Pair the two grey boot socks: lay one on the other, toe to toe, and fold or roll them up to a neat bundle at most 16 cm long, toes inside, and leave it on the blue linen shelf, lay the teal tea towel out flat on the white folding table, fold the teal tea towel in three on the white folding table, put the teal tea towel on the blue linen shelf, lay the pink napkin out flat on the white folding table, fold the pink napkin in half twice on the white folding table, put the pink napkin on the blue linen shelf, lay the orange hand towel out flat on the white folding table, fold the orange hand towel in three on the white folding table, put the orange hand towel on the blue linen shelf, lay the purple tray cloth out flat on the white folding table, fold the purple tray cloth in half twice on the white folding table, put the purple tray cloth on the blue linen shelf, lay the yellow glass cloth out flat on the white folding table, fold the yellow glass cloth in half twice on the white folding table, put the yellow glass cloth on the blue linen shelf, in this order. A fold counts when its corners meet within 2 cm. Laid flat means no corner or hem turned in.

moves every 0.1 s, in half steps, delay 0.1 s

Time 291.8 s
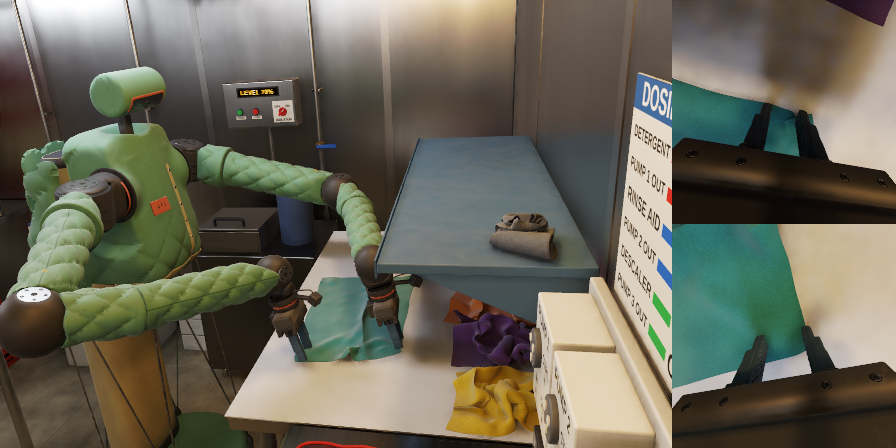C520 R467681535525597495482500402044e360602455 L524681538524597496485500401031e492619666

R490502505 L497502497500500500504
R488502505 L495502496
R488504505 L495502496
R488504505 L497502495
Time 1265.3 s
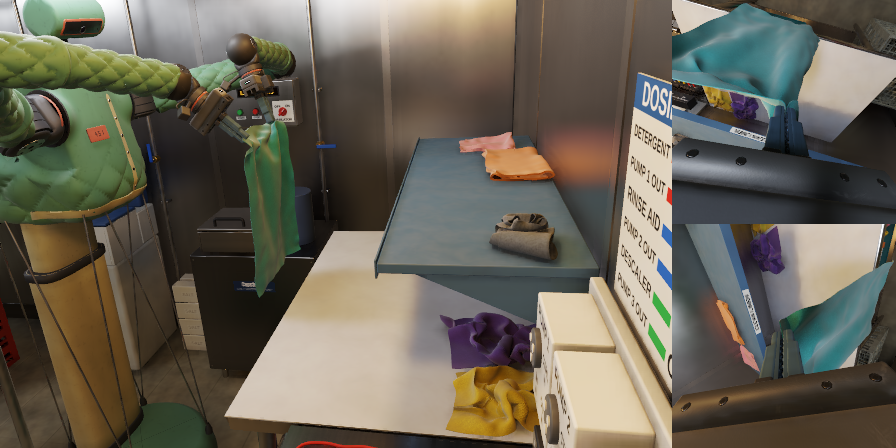C520 R438559591572569492431572508002e336496489 L448558644530592476526516595002e443525781

hold
hold
hold
hold
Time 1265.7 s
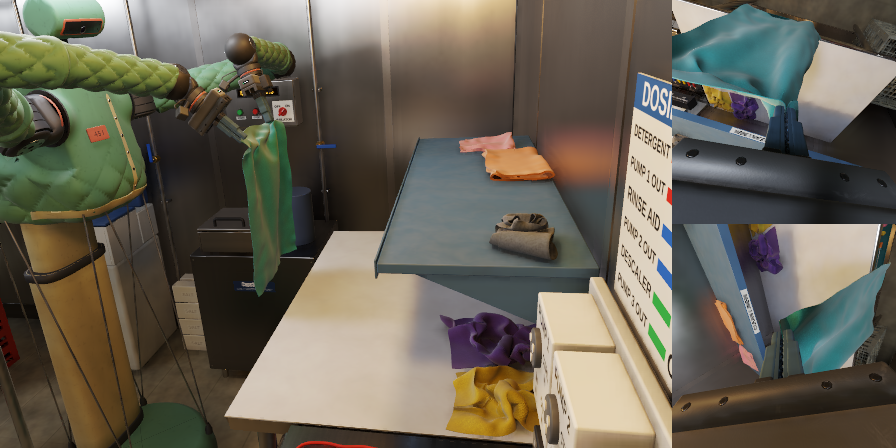C520 R437560591572569492431572508002e336496489 L447558645530592476526516595002e443525781

R497502500e507504504 L496504502e501506498
R497514500e506516505 L496516502e501518498
R496530502e506536502 L497528503e503538497
R497542500e509550502 L499542502e503550497
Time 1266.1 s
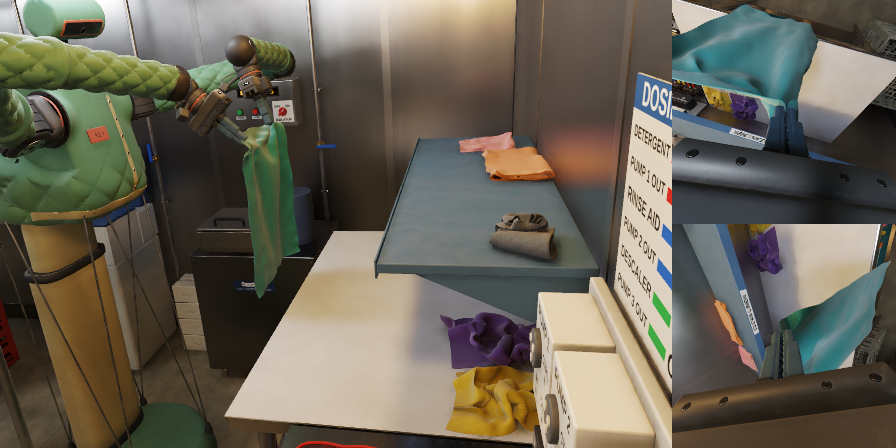C520 R437561591572569492431572508002e336496489 L447560644530592476526516595002e443526781

R500552500e511554499 L499552502e503554497
R500546500e510550501 L499546502e503552497
R497542500e507550501 L497542500e503552497
R494540500e507550501 L496540502e504550495
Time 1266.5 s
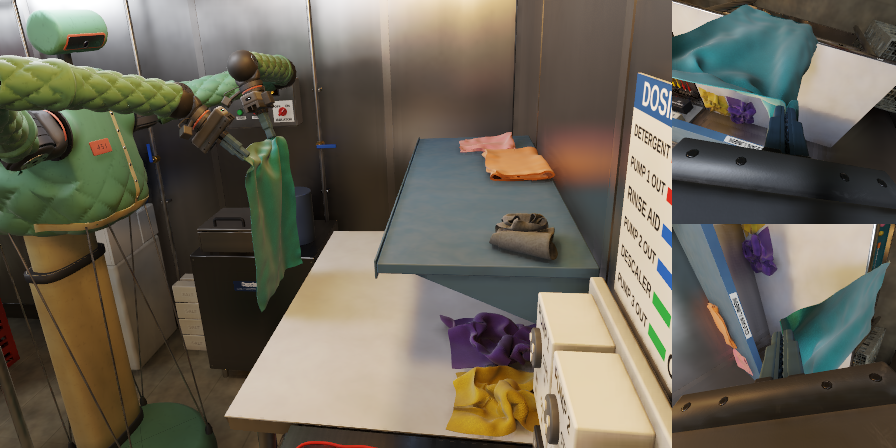C520 R438572591572569492431572508002e337507489 L448571645530592476526516595002e443536782

R494538500e507546501 L496538502e503546497
R496538502e509544502 L496538502e503546497
R499536502e509546502 L496536502e503546497
R499536502e507546501 L499536502e503546497
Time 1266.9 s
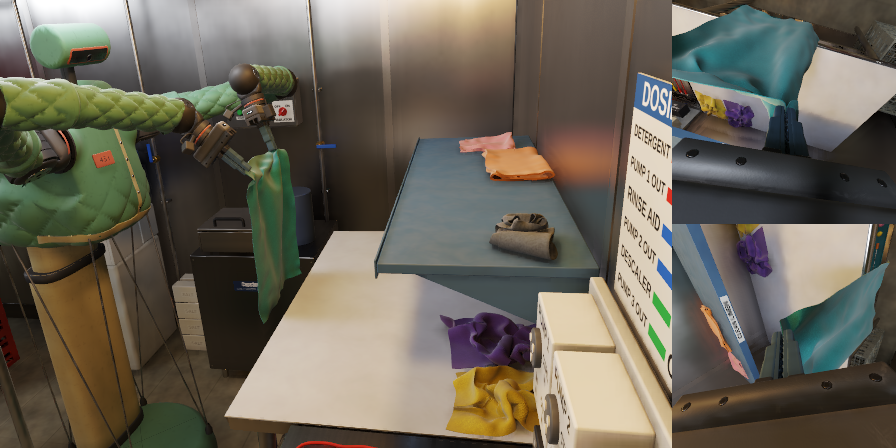C520 R437581591572569492431572508002e337516489 L447580644530592476526516595002e443545782

R497536500e504544501 L499536502e503546497
R497526500e502538501 L497526500e501542496
R497512500 L496512502
hold
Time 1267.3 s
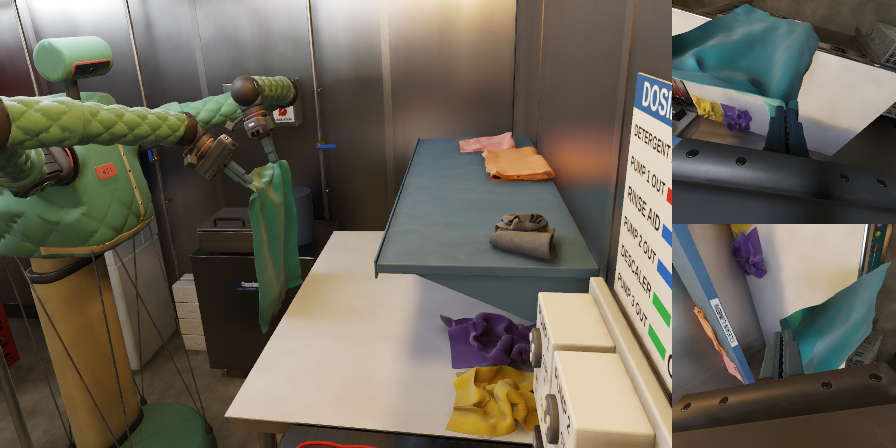C520 R437589591572569492431572508002e336524489 L448588644530592476526516595002e443553781

L497496503500500500500
hold
L499498502
hold
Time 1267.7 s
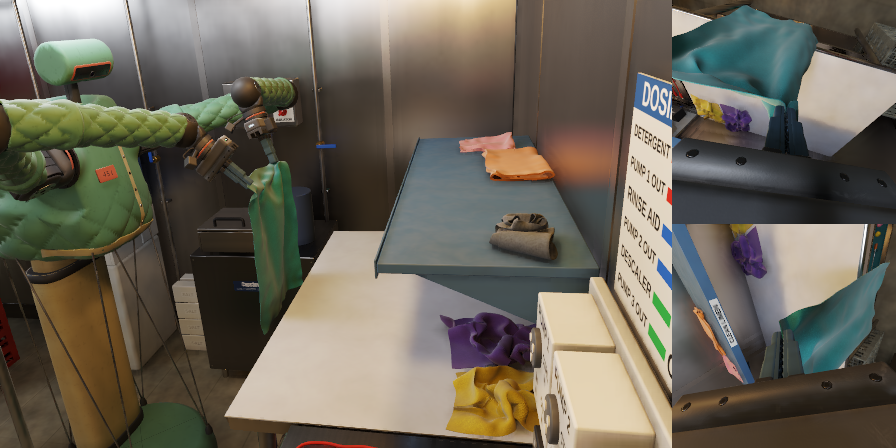C520 R437589591572569492431572508002e336525489 L447588645530592476526516595002e443554782

hold
hold
hold
hold
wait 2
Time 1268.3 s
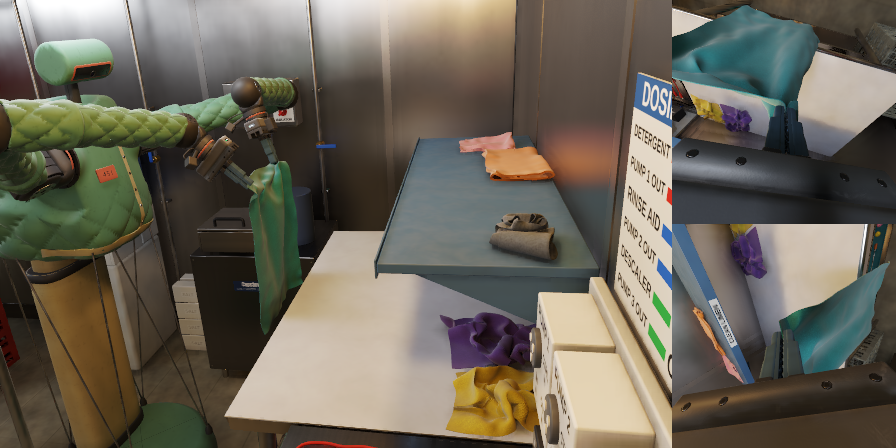C520 R437589591572569492431572508002e336525489 L447588645530592476526516595002e443554781

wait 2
R504498498 L504496498
R511498496 L511496496
R521500494 L525498492500502497500
R531502492 L534500487
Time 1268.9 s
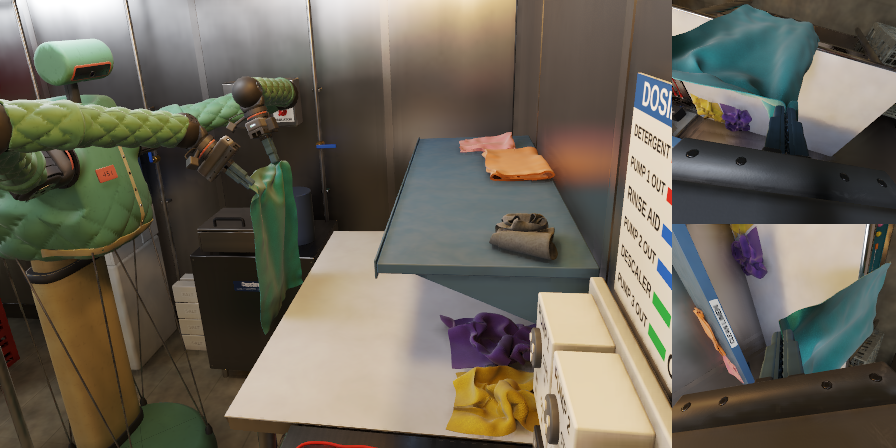C520 R439589590572569492431572508002e337525489 L449588644530592476526516595002e443554781

R539504491 L540500487498500496500
R543502489e525506511 L544500485500500494500
R543498489 L544500485498502493500
R542496488 L543500487498500493500
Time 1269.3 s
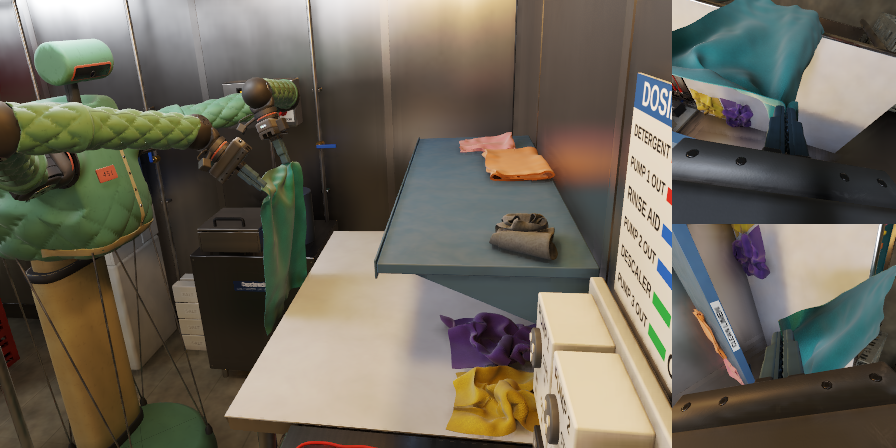C520 R447591588571570492431572508002e340526490 L458589641532592476527516595002e444556779

R538500493 L540504490498500493500
R538506493 L539510488498500493500e507510485
R538512493499500502500e529508512 L538516490498500493500
R538514490 L536518491498500493500
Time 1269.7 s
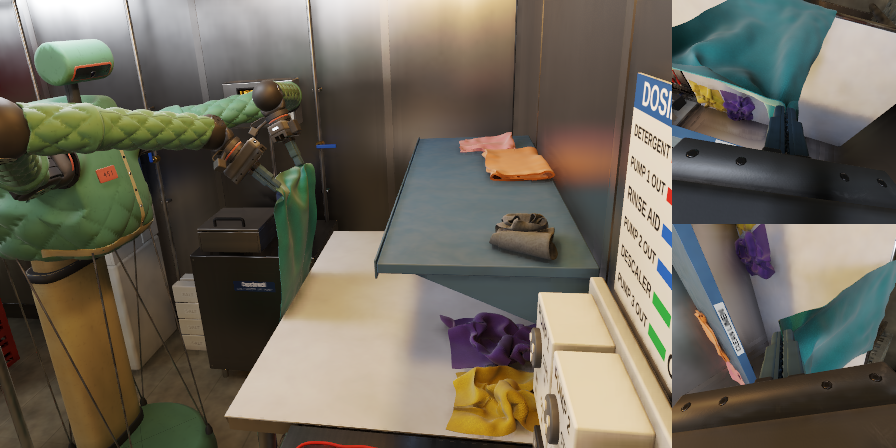C520 R457592586571569492431572508002e344527492 L468590638536590475527516595002e445557777

R536518491 L535522493498500493500
R536524494 L534526494499500492500
R536530494e535520511 L534528494498500490500
R534534494 L534528494498500490500
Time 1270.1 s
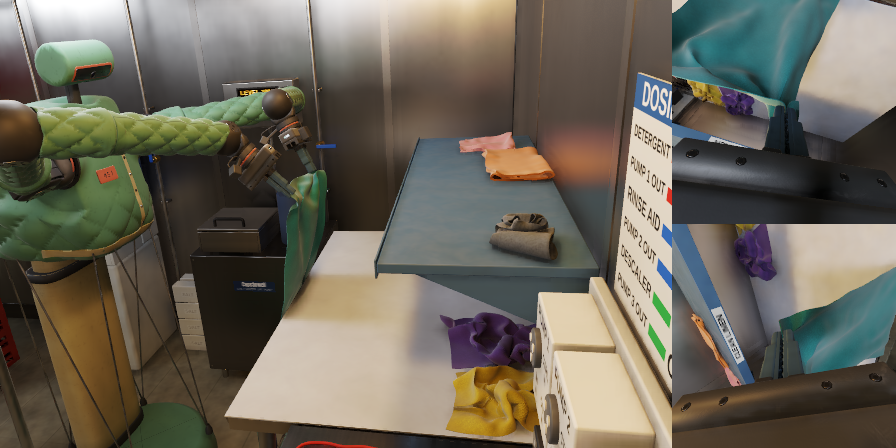C520 R466597584571570491430571508002e348530494 L476596636541588474528515595002e446560776

R532534493 L535532493498500490500
R533534492 L535532493498502490500
R536534491e535524511 L535534493498502490500
R538532490 L534534494498500493500
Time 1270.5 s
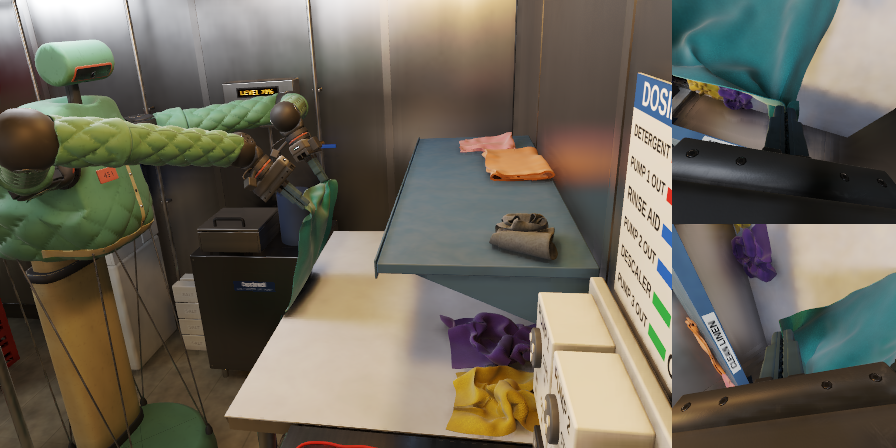C520 R474604582571570491430571508002e354534495 L484603635546584473530514594002e447565775

R538528490 L535532493498500493500
R536528491 L533528492497500492500
R533526492e532522514 L533528492498500490500
R532528493 L533528492499500492500
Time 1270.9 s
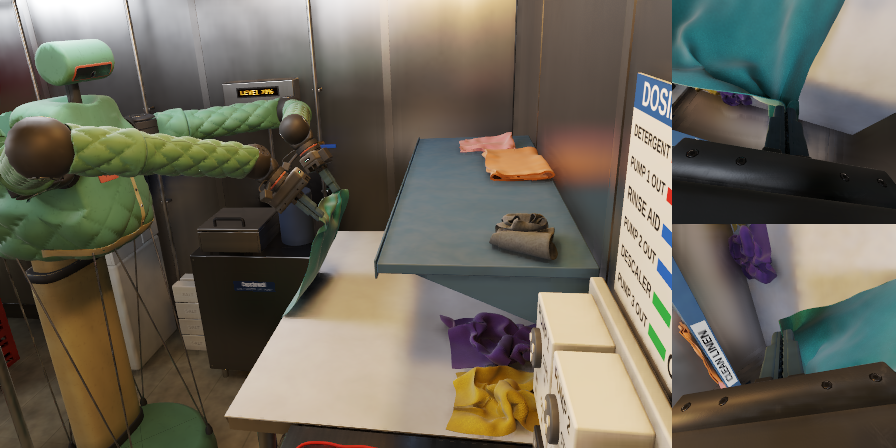C520 R483612580571570491430571508002e359538497 L493611633551581471530514594002e447569774

R532530493 L535528493499500492500
R533530492 L538528493497500492500
R532530493e533524517 L533528492497500492500e507520480
R532532493 L530528489499500492500
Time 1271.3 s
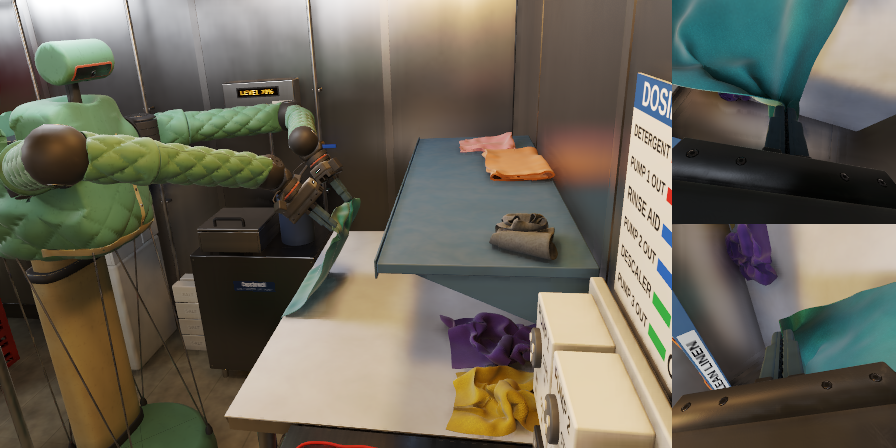C520 R490619579571570491430571508002e364542499 L501618631556578470531514594002e448573772

R531530492 L529528491499500492500
R529528491 L531530492498500493500
R532526490e531524519 L532530493498500493500
R532528493 L529528493498500493500
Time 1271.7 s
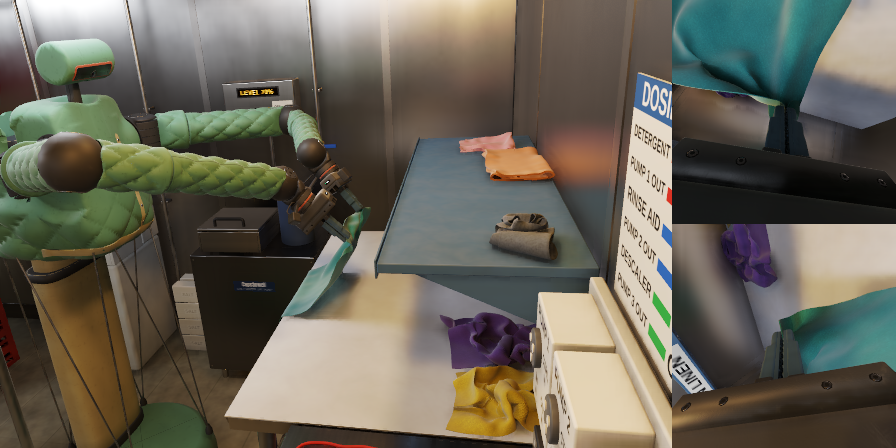C520 R498626577571570491430571508002e369546502 L509625629560574470532513594002e449577769

R531530495 L528530495498500493500
R529530493 L528530495498500493500
R532532493e535530524 L532532493498500493500
R535536493 L533536492499500492500
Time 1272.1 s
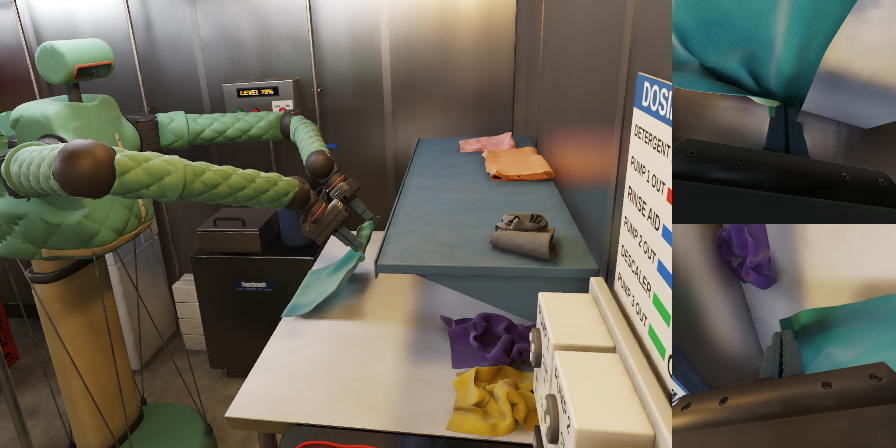C520 R506633575571570491430571508002e373551505 L516632628563571469532513594002e450581767

R536538491 L536538491499500492500
R533540489e535536527 L533538492498500493500
R532536490 L532538490498502493500
R528532492 L529532491498502493500
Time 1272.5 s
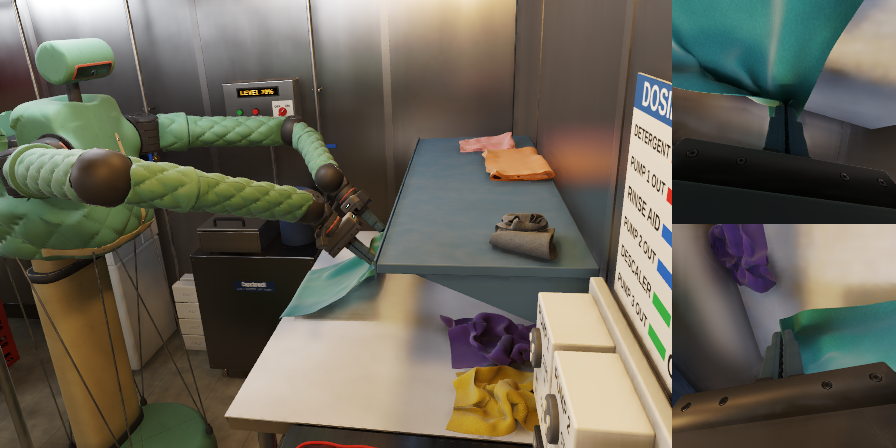C520 R514642573571570491430571508002e379556509 L524641626567568468533512594002e450586764

R522528493 L524526494500500494500
R518522494 L520522496
R511516496 L515512495498500496500
R507508498e520516520 L507508495
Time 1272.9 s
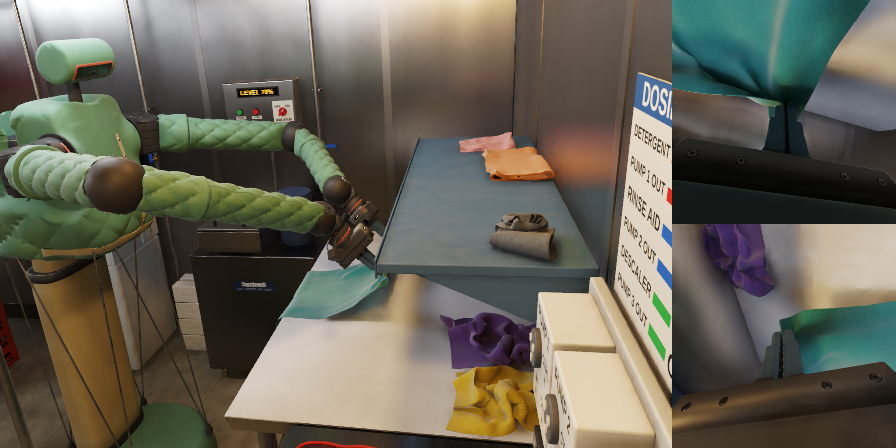C520 R520649572571570491430571508002e382561512 L530648624569565468533511594002e451591761

L501502498
hold
hold
hold
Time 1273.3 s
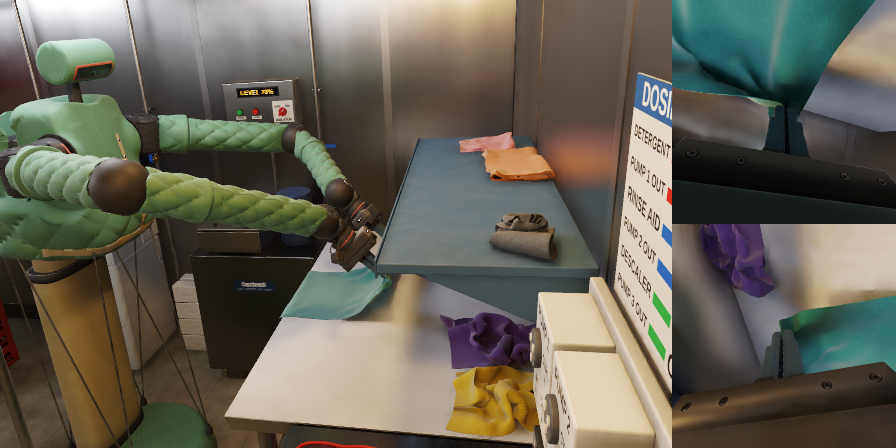C520 R521651572571570491431572508002e383561512 L531650624570564467534512593002e451592760

hold
hold
L498498499
R497498497 L497498497
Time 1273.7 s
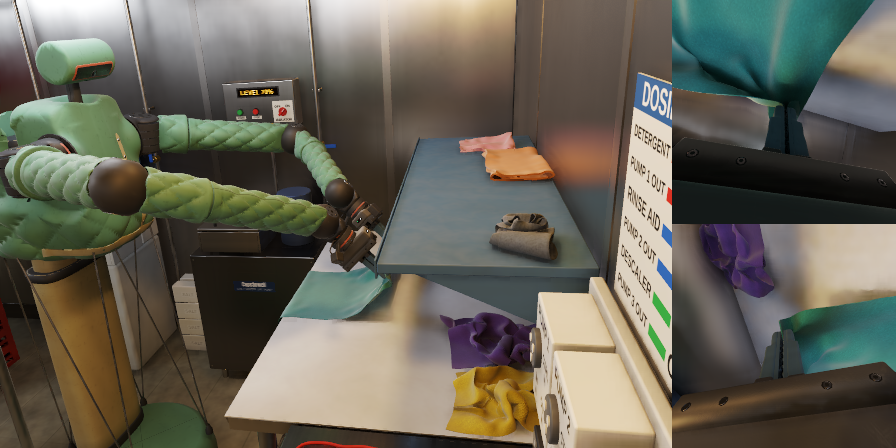C520 R521651572571570491431572508002e383561512 L531650624570564467534512593002e451592760

hold
R496498499
hold
hold
hold
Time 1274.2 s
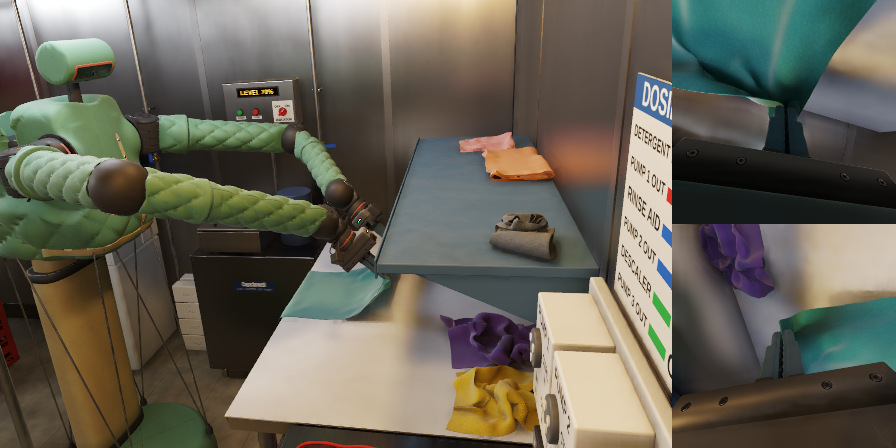C520 R521651571571570491431572508002e383562512 L531650624570564467534512593002e451592760

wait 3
R497498500 L498498499
R497508500e512520513 L498508499e506514481
R497524500e512536513 L497524500e504530483
R497540500e514550512 L497540500e503544484
R498542499e514550512 L497540500e503546484
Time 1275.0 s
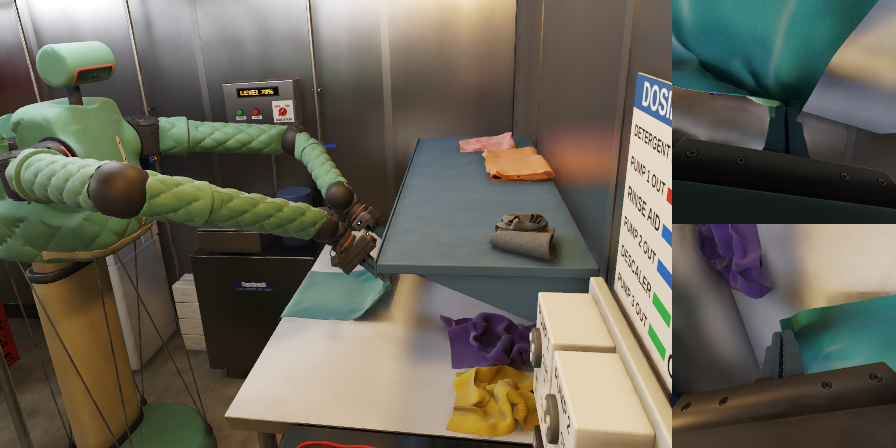C520 R521654571571570491431572508002e383564512 L531653624570564467534512593002e451594759

R497540500e512550513 L497538500e503546484
R496536502e511550512 L497536500e503546484
R496532502e511548512 L497532500e503544484
R496530499e511546512 L497530500e503542484
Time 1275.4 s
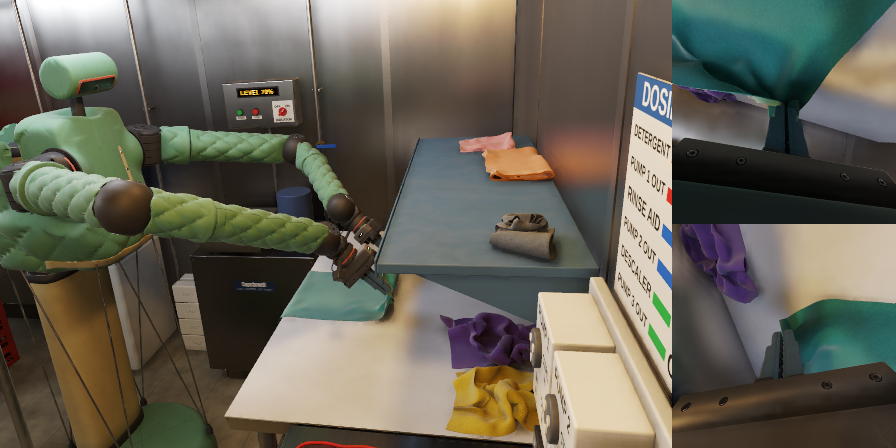C520 R521663571571570491431572508002e383573513 L532662624570564467534512593002e451603759

R496528499e511542512 L497528500e503540484
R497518500e511534512 L497518500e505534485
hold
L497496500
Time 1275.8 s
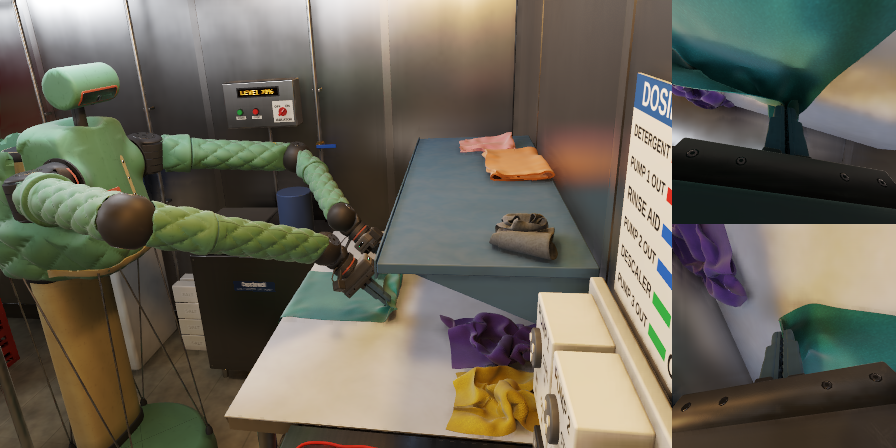C520 R521670571571570491431572508002e383580512 L531669624570564467534512593002e451610759

hold
hold
hold
hold
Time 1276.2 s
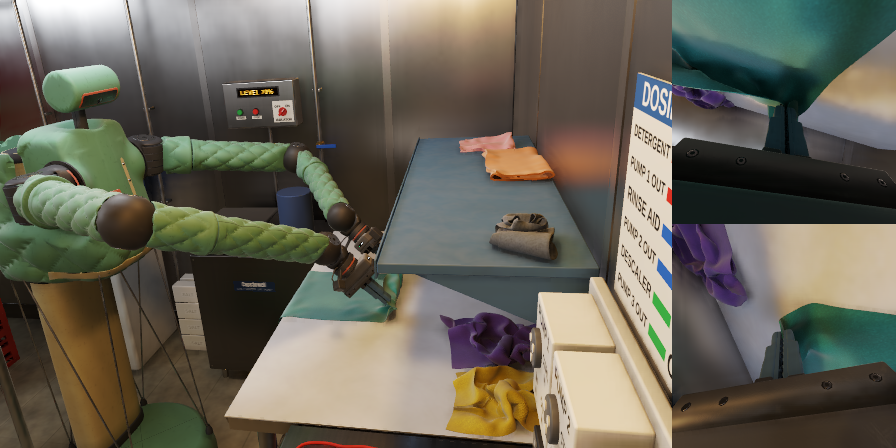C520 R521669571571570491431572508002e383580513 L531668624570564467534512593002e451610760

R503500500 L501500498501500498500
R507498498 L507500498
R515498497 L513498498
R522498495 L517498499
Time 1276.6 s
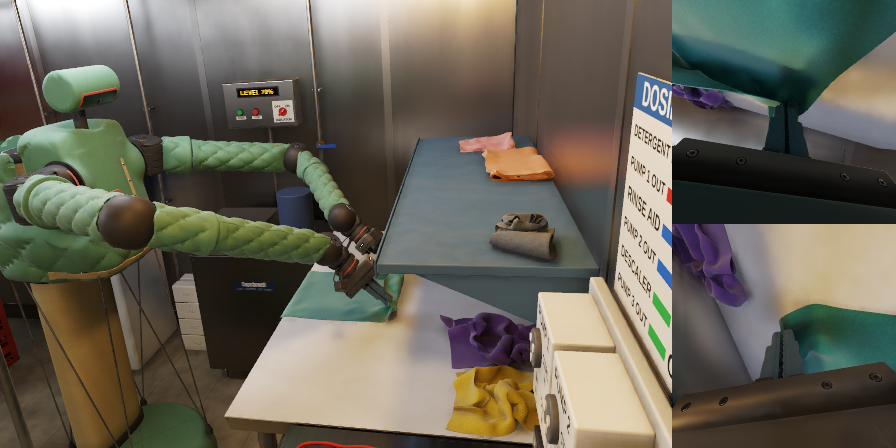C520 R522670571571570491431571508002e384580513 L532669623570564467534511594002e451611759

R529498493 L524498497500500497500
R536500491 L529500496
R540500490e533516539 L531498495500500497500
R542500491 L534496494e509506465
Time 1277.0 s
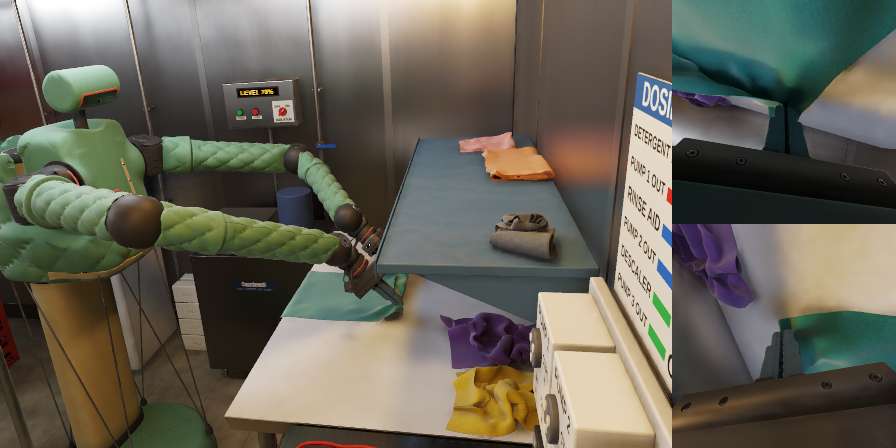C520 R529670570571570491430571508002e387581517 L538669623571563467534511594002e452611756

R543500489 L536496494500500497500
R542500488500500497500 L538492493
R536506489 L534498494500500497500
R535502490 L531496495
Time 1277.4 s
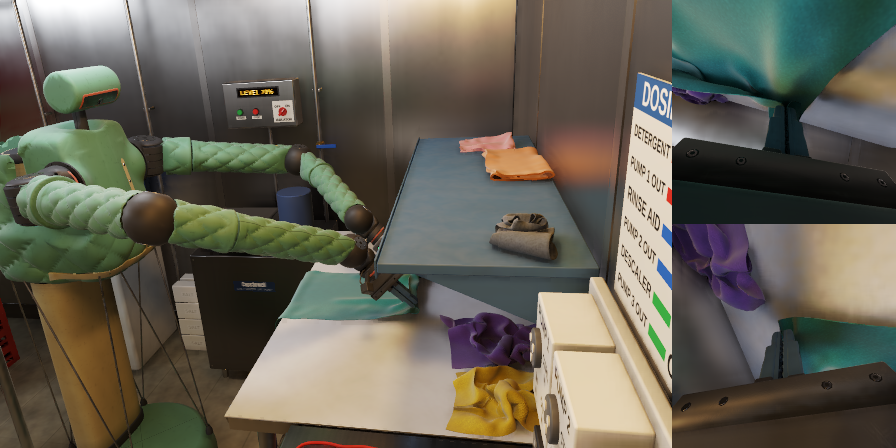C520 R539671568571570491431572508002e392583523 L546669621571562467534511594002e453611752

R532500493 L527496496
R525500495500500500500 L523496498
R517498496 L517496499500498497500
R508498497 L508496497
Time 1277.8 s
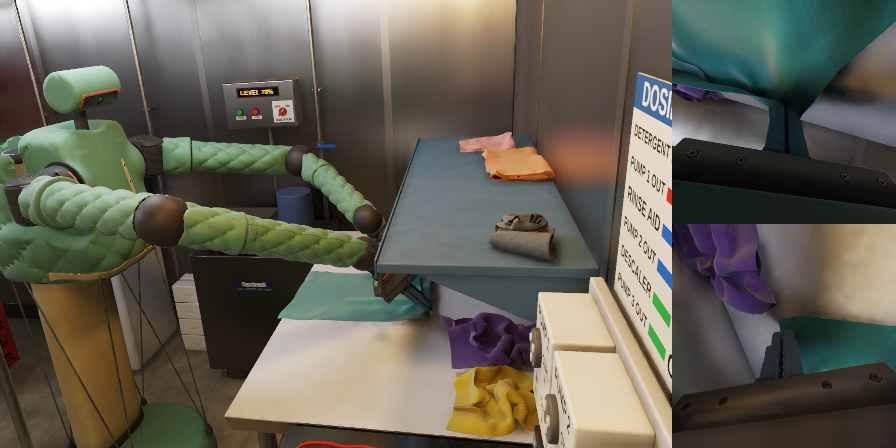C520 R547672566571569492431572508002e396586528 L553669620572561467534511594002e454611749

L503496497501500498500
hold
hold
hold
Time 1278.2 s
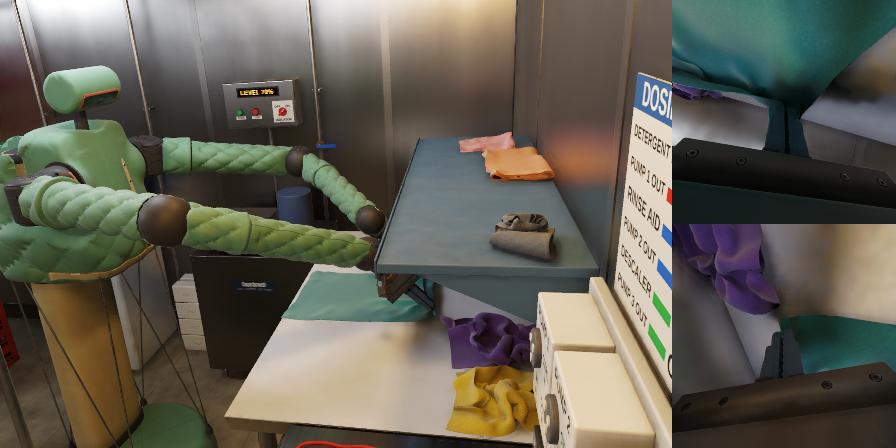C520 R548672566572569492431572508002e397586529 L555669620573560467533510594002e454611748

R493494499 L494494500
R490490499e511508515 L489490501
R483480501 L485482503
R475474505500502500500 L480476502500500503500
R471472507 L475476505
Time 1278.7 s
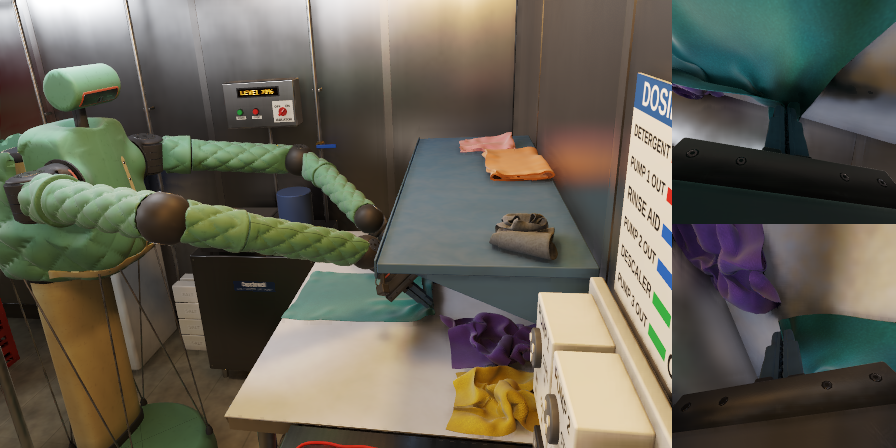C520 R547670566572569492431572508002e396584527 L553667620573560467533510594002e454609748

R471464507499502502500 L474470506
R469464505499502502500 L471470507500500503500
R468466507500502500500 L469472505
R467466508500502500500e496488499 L469472505502500504500
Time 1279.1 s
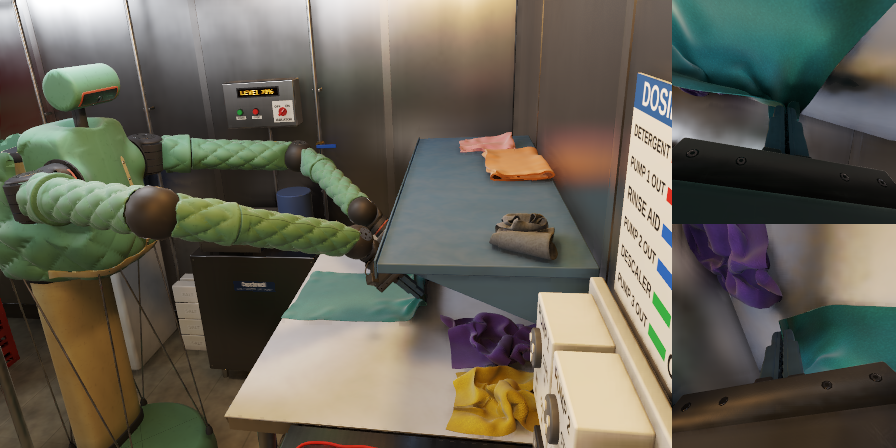C520 R541664567571570490431572509002e393579523 L548662621572562467533511594002e453606752

R466468506 L471474504
R465472501 L469474505502500504500
R462472502 L468472504502502504500
R459476505 L466474506500502506500
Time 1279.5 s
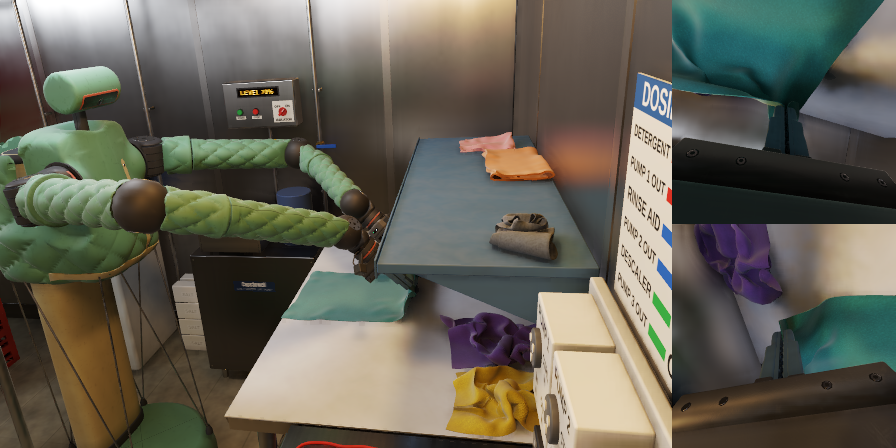C520 R534657569571569489431572510002e388574519 L542657623570564468533511594002e453604756

R459474507 L465474504502500507500
R459478507e494492495 L465476504502500507500e502484494
R459482505 L462482504502500507500
R458486506 L461486506503500508500
